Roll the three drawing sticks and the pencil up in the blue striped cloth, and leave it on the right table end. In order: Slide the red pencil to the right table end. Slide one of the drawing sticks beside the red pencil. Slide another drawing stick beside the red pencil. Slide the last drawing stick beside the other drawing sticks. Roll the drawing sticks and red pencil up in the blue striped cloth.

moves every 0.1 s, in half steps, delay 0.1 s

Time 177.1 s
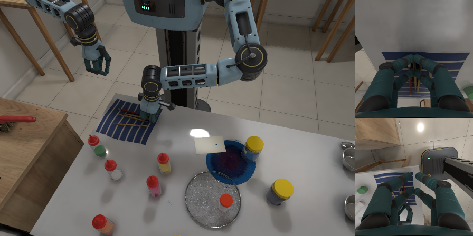C554 R416646416501600497536503593006t519489631i519511631m481507630r481493630e358581465 L463679385485599507464501407000t519505631i519494630m481493631r481507630e549614384

hold
hold
hold
hold
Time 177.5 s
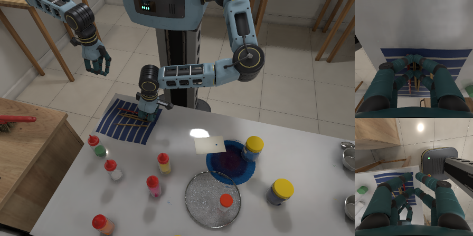C554 R416646416501600497536503593006t519489631i519511631m481507630r481493630e358581465 L461679386485599507464501407000t519505630i519494630m481493631r481507630e547614384

hold
L500488500498500496500
L498478496496500493500
L485476488497500490500
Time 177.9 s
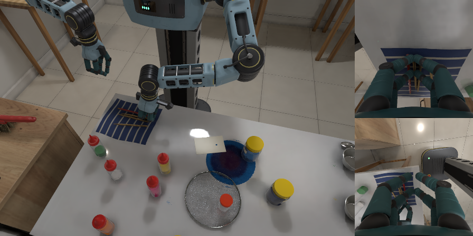C554 R416646416501600497536503593006t519489631i519511631m481507630r481493630e358581465 L461679386486599506464501407000t519506631i519494630m481493631r481507630e547614384

L470480481496500488500
L456488475496498488500
L449492470497498490500
L446494469497496490500
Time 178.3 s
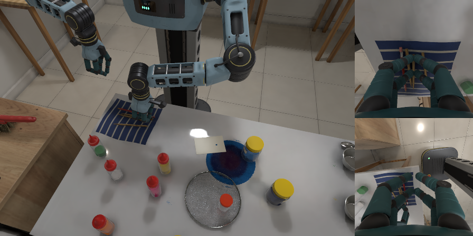C554 R416646416500600497536503593006t519489631i519511631m481507630r481493630e358581465 L455676382493600504465501406000t519506631i519493631m481493631r481507630e537612382

L446494469495496491500
L443496468495496491500
L444498470496498493500
L447506471497498495500
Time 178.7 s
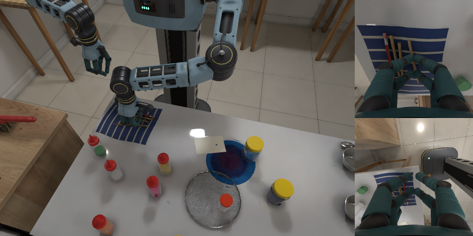C554 R416646416500600497536503593006t519489631i519511631m481507630r481493630e358581465 L445676376499600503467502406000t519506631i519493631m481493631r481507630e523611383

L456516475495498496500
L470526481
L486528489
L495520496498500501500
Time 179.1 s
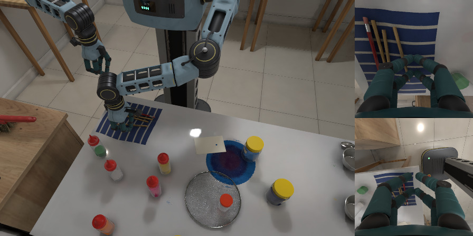C554 R416646416501600497536503593006t519489631i519511631m481507630r481493630e358581465 L439679373501600502468502405000t519506631i519493631m481493631r481507630e515610386

L502510499
hold
hold
hold
L503500505
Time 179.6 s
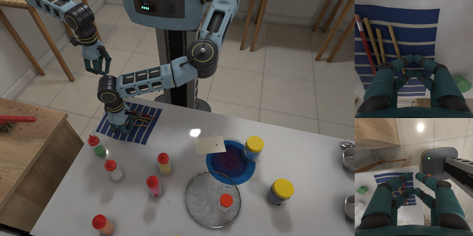C554 R416646416501600497536503593006t519489631i519511631m481507630r481493630e358581465 L439681372501600501468502405000t519506631i519493631m481493631r481507630e514611387

L505502509
L507502514
L508502520
L510500524500502500500
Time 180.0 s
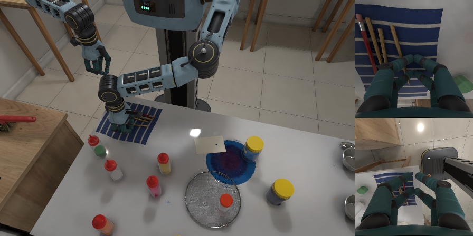C554 R416646416501600497536503593006t519489631i519511631m481507630r481493630e358581465 L439681374501600501468501405000t519506631i519493631m481493631r481507630e515612386

L510500524
L512500523
L510500524
L509498522500502500500
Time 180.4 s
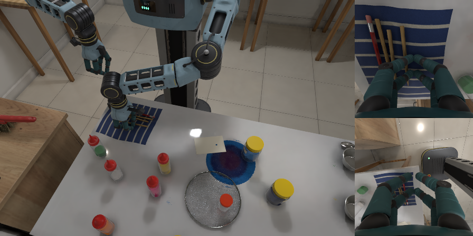C554 R416646416501600497536503593006t519489631i519511631m481507630r481493630e358581465 L441681378501600501467501406000t519506631i519493631m481493631r481507630e517612386

L510498520
L509498518
L508498516
hold
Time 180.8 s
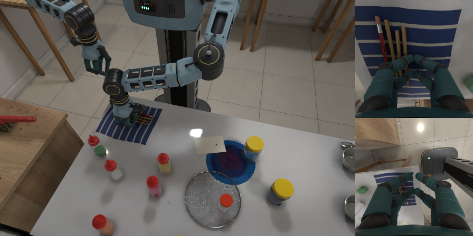C554 R416646416501600497536503593006t519489631i519511631m481507630r481493630e358581465 L442681381501600501466501406000t519506631i519493631m481493631r481507630e519613386

hold
hold
hold
hold
